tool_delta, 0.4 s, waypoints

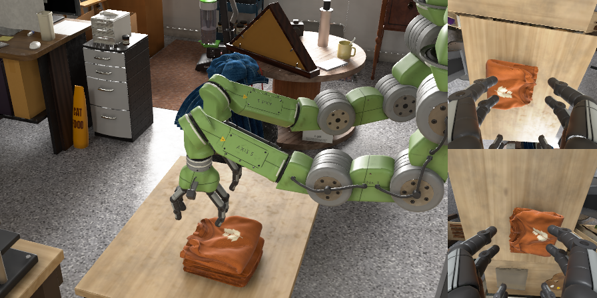R -16 806 1215, -3 100 -6, 97 1 -23, 84, tips 19 -50 147, 18 50 147, -18 50 147, -18 -50 147. L -52 807 1065, 0 100 6, -97 -2 23, 84, tips 18 50 146, 18 -50 147, -18 -50 146, -18 50 147. Base. Camera 1024, 0 50 86, 100 -1 0

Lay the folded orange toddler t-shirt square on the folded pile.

R506560496506500501514t500494500i500506500m500506500r500494500 L498439497495500501513t500505500i500493500m500495500r500507500 B500500500
